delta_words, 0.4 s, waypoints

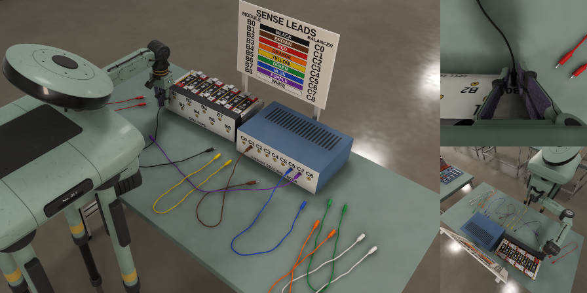R -237 1082 1494, 0 100 0, -80 0 60, 16. Base. Camera 1138, 0 67 75, 100 0 0

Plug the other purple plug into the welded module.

R left 1 up 11 near 7 ccw 1 open 6 B500500500
